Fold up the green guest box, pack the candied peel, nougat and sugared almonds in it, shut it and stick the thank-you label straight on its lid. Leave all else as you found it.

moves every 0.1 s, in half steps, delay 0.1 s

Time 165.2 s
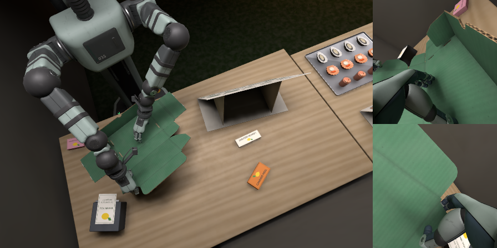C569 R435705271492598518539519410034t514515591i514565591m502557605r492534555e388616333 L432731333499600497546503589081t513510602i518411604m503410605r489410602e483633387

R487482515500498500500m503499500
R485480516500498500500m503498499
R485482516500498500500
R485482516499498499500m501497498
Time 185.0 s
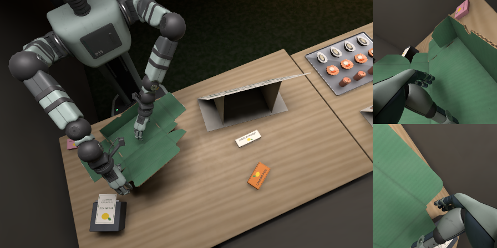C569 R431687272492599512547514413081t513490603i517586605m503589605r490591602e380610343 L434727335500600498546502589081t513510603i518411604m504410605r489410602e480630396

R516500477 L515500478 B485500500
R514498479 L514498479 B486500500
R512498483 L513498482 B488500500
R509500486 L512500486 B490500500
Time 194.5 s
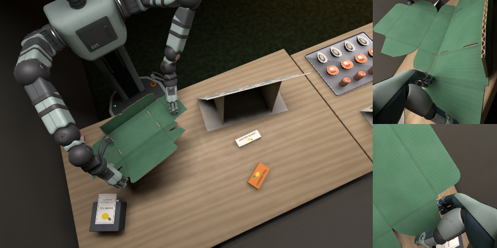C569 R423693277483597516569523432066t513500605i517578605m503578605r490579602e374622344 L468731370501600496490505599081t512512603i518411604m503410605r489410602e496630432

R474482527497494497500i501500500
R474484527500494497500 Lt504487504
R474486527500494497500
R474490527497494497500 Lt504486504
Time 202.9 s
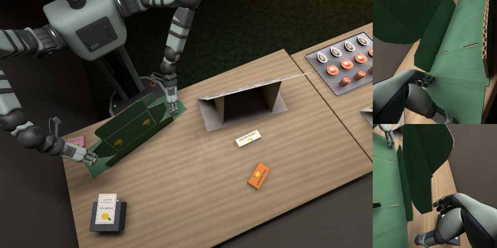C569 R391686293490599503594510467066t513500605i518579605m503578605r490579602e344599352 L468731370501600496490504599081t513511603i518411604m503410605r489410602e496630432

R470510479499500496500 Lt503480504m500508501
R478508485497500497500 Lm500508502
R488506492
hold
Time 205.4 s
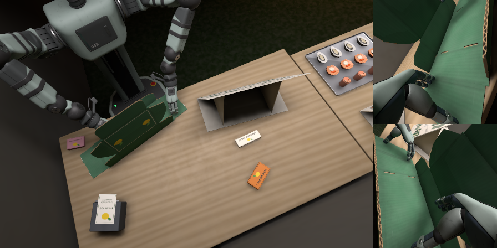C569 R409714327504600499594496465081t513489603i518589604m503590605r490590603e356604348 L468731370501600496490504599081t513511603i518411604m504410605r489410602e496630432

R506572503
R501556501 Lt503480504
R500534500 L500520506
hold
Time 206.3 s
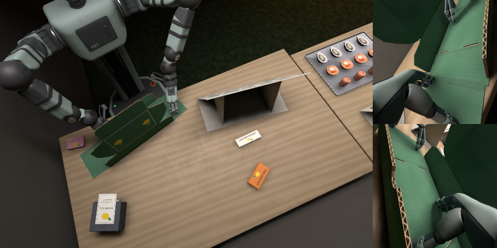C569 R411730328504600499594496465081t513489603i518589604m503590605r490590603e362618340 L468731370501600496490504599081t513510603i518411604m503411605r489410602e496630432

R500508500
R500514500
R501514499 Lm500507501
R500516500 Lt503481504
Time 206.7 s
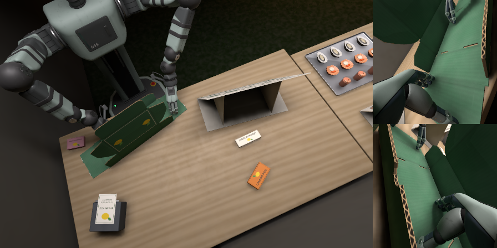C569 R411731328504600499594496465081t512488603i518589604m503590605r490590603e362619340 L468731370501600496490504599081t513510603i518411604m503410606r489410602e496630432

hold
R497516500500500500500t501503501
Rt501504502 Lm500506501
R496514501m501501501 Lt503482503
Rt501506502 Lt503483503
hold
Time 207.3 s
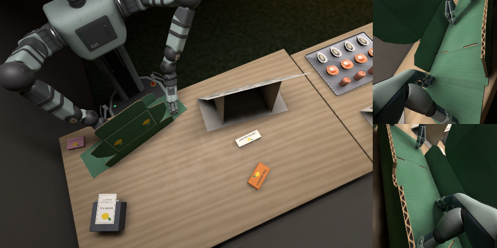C569 R411731328504600498594495465081t512487602i518589604m503589605r490590603e363620340 L468731370501600496490504599081t513509604i518411604m503411605r489410602e496630432

R497516500t501506502
hold
R499514501t501507502 Lt503483503m500505501
hold
Rt501507502 Lt503484504
Rt501508502
hold
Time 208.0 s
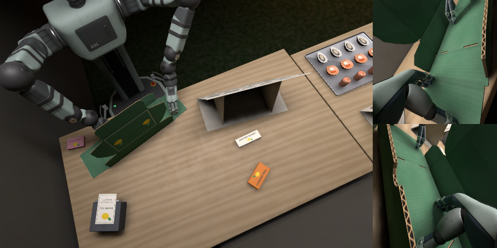C569 R411731328504600498594495465081t512487602i518589604m503590605r490590603e363620340 L468731370501600496490504599081t513510603i518411604m503411605r489410602e496630432

Rt501509503 Lm500504501
L500514506t503485503
Rt502510503m501500500 L497498508
L495480510t503487503
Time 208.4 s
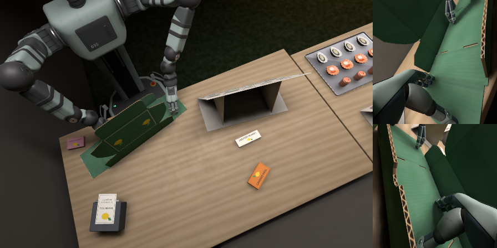C569 R411731328504600498594495465081t512488603i518589604m503590605r490590603e363620340 L468731371501600496490504599081t513508604i518411604m503411606r489410602e496630432

L494464505t502492501m500499499
Rt501511503 L494462505t499506499m500496499
R497512503m500501500 L496478504t498513497
Rt501512503 L499494501t498513497
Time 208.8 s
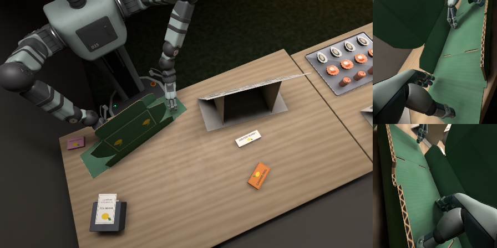C569 R411731328504600498594496465081t513488603i518589604m504590605r490590603e363619340 L467725372501600496490504599073t515497606i518411604m503413606r489410602e495625435

R499512501
Rt501512503
Rt501513503
Rm500499501
Rt501512503
hold
Rt501511503
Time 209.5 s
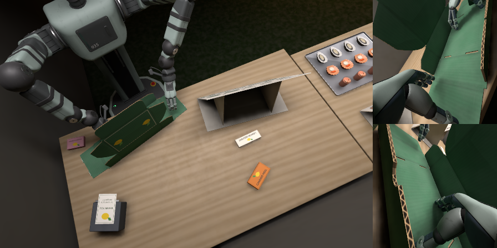C569 R411731328503600498594496465081t513489603i518589604m503590605r490590603e363619340 L467725372501600495490505599081t513510603i518411604m503411605r489410602e495624435

Rt501510502
hold
Rt501510502
Rt501509502
Lm500503500
Rt500507501m500498501 Li498500500m500520498r500513501
Rt500506501 Li496500500m501543483r500539493
Rt500505501 Li496500500m502545467r502554470
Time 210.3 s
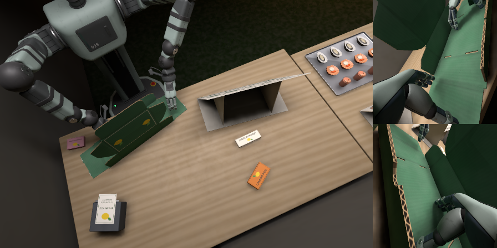C569 R411731328503600498594496465081t513489603i518589604m503591605r490590603e363619340 L467725372501600495490505599081t513510603i518411604m503413605r489410602e495624435

Lm502531463r502542455
Lm501513475r502519460
Rt500506501m500498500 Li499500500
Lm500502494
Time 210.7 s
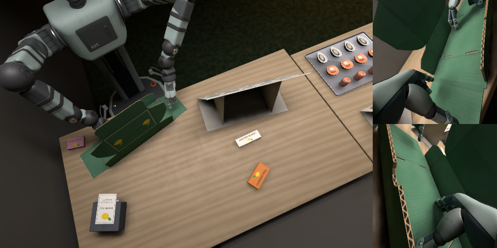C569 R411731328504600498594496465081t513488602i518589604m503590605r490590603e363619340 L467725372501600495490505599061t513510603i513411604m505462568r491466563e495624435

hold
L500500500m500500497
hold
Rm500497501 L487496501500502500500
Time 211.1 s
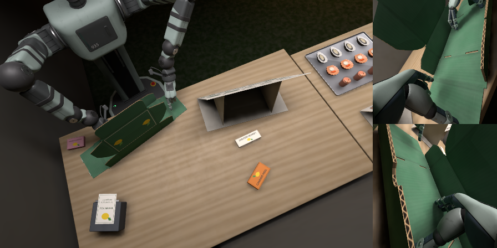C569 R411731328503600498594496465081t513488602i518589604m503590605r490590603e363619340 L467725372501600495490505599060t513510603i513411604m505464563r491466556e495624435

L472492502503502500500
L455486504504504502500
L443484504506504500500
L436484502506504500500
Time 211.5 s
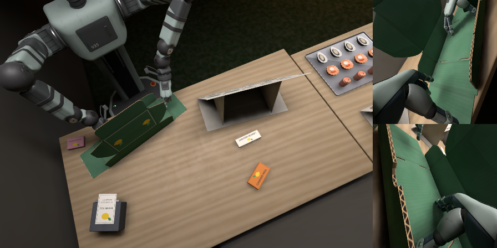C569 R411731328503600498594496465081t512488602i518589604m503590605r490590603e363619340 L461723373500600497492503600061t513510603i513411604m505463562r491466556e493622432

L435484498504506499500
L437488491503504500500
L438496484
Rm500497501 L447502481
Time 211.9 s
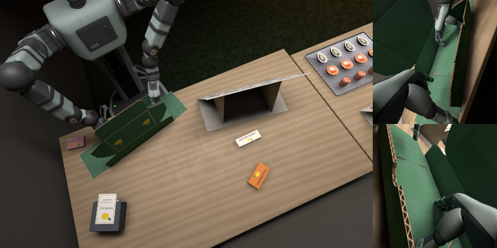C569 R411731328503600498594496465081t513488602i518589604m503590605r490590603e363619340 L446720372500600500495500600061t513510603i513411604m505463562r491466556e483616422

L458504484e466504461
L476502489
L490502495
hold
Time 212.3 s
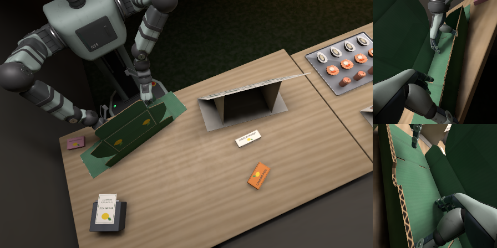C569 R411731328504600499594496465081t513488602i518589604m503590605r490590603e363619340 L439720369500600500495500600061t513510603i513411604m505463562r491466556e475616413

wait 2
Rm500496501
hold
L501498499
L506496492
L510496485
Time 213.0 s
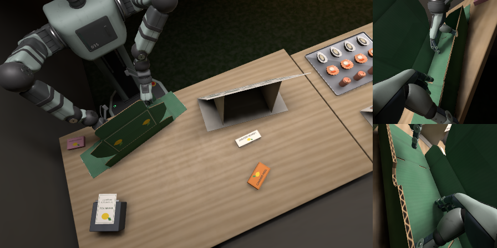C569 R411731328504600498594496465081t513488602i518589604m503590605r490590603e363619340 L439720369500600500495500600061t513510603i513411604m505463562r491466556e475616413

L515496481
L516494477500502500500
L517492474
L515494472500504500500
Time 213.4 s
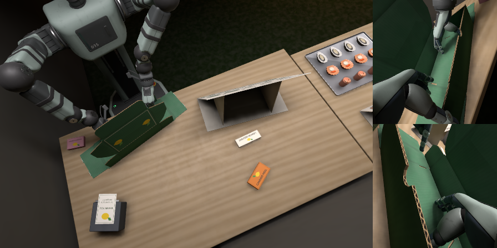C569 R411731328504600498594496465081t513488602i518589604m503590605r490590603e363619340 L442719364500600500496500600061t513511603i513411604m505463562r491466556e476616415

L512494469500504500500t499500500
L507496469500504500500
L503496470500506500500
L498496472500506500500
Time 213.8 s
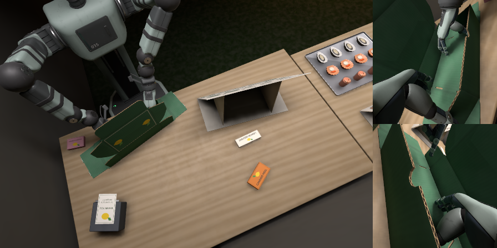C569 R411731328504600498594496465081t513488602i518589604m503590605r490590603e363619340 L444718358500600500499500600063t513512603i513411604m505463562r491466556e477617415

L493496471500506500500t500497501
Rm500496502 L488496470500506500500
L485496473500506500500
L484496474500504500500t501497501
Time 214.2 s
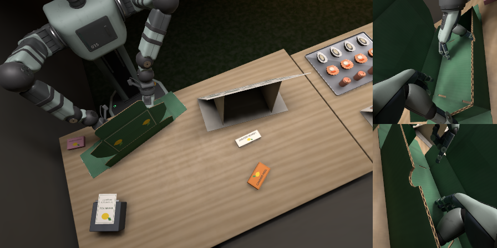C569 R411731328504600498594496465081t513488602i518589604m503590605r490590603e363619340 L443718353500600501503499600062t512512603i513411604m505463562r491466556e476617413

Rm500496501 L480496475500504500500
L478498477500506500500
L475500479
L475502482500504500500
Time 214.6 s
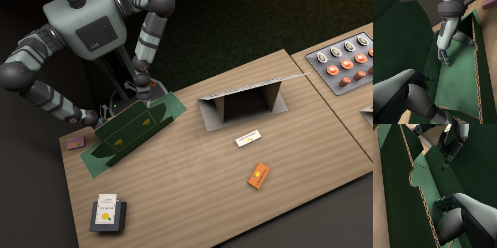C569 R411731328504600498594496465081t513488602i518589604m503589606r490590603e363619340 L439717347500600501507499600061t512511603i513411604m505463562r491466556e472618410

Rt499506501 L472502485500504500500t502498501
Rm500496500 L474500489499504501500
L478500494
L486500497500502500500
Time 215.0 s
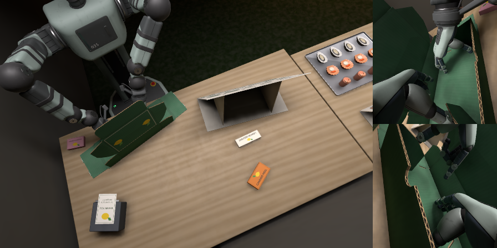C569 R411731328504600498594496465081t513488602i518589604m503590605r490590603e363619340 L433717344500600500510500599060t512510603i513411604m505463562r491466556e469619406

Rm500496501 L493500498
Lt502499500
hold
hold
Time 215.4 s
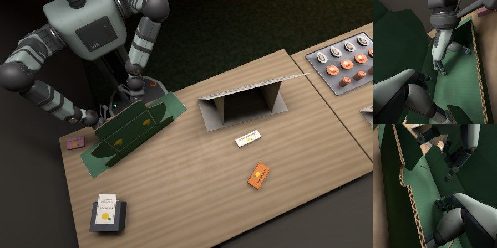C569 R411731328504600498594496465081t513488602i518589604m503590605r490590603e363619340 L432717344500600501511499599059t512509604i513411604m505463562r491466556e467619405

Lt502500500
hold
hold
hold
Lt501500500
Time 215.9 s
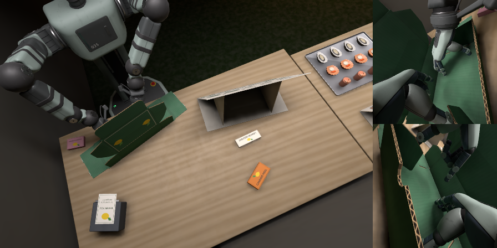C569 R411731328504600498594496465081t513488602i518589604m503590605r490590603e363619340 L432717344500600501511499599060t513510603i513411604m505463562r491466556e467619405

Lt501500499
hold
hold
Rm501496501 Lt502499500
Lt502498500
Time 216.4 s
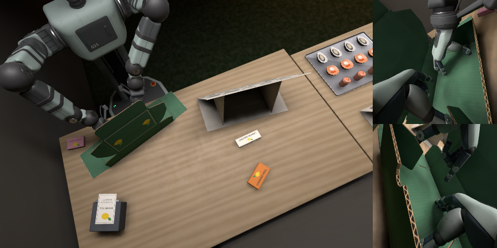C569 R411731328504600498594496465081t513488602i518589604m503590605r490590603e363619340 L432717344500600501511499599060t513510602i513411604m505463562r491466556e467619406

Lt503496501
Lt504496501
Lt502497501
hold
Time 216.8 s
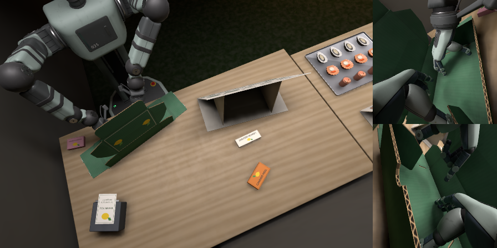C569 R411731328504600498594496465081t513488602i518589604m504590605r490590603e363619340 L432717344500600501511499599058t514508603i513411604m505463562r491466556e467619405

L503500503
L515498508
L532498514499498501500t500499500e529504519
Rt499506501m500496501 L546500523497498503500
